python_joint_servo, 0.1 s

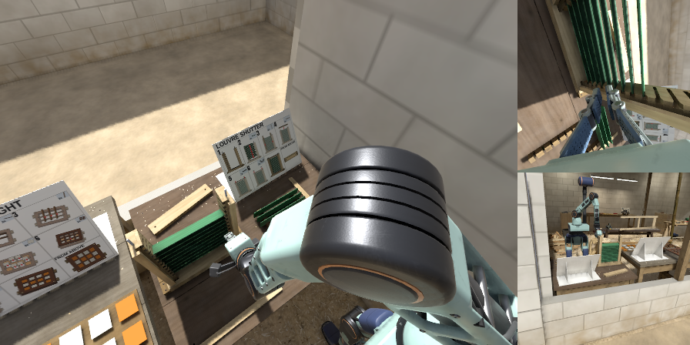R joints -40 43 -4 130 44 -34 80, 496 199 235, 66 -3 -75, 75 6 66, 12. Torso joints 454. Base. Camera 225 285 948, 50 -34 -79, -55 -83 1
arm.servo_j([-0.697, 0.752, -0.070, 2.261, 0.760, -0.590, 1.389])
arm.gripper.move(0.012)
torso.move(0.454)
base.move(0.000, 0.000, 0.000)

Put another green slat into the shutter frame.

arm.servo_j([-0.549, 0.758, -0.079, 2.251, 0.626, -0.437, 1.366])
